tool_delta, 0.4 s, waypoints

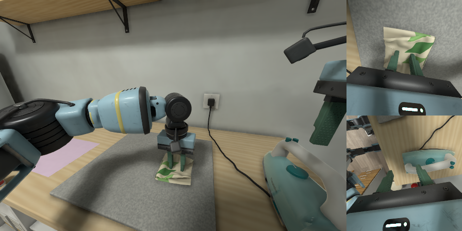R 243 104 138, 0 100 0, 28 0 96, 61. L 12 294 311, 2 100 1, -96 2 28, 28. Camera 320, 0 34 94, 100 0 0

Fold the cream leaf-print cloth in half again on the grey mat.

R500501500 L500494504500500500502
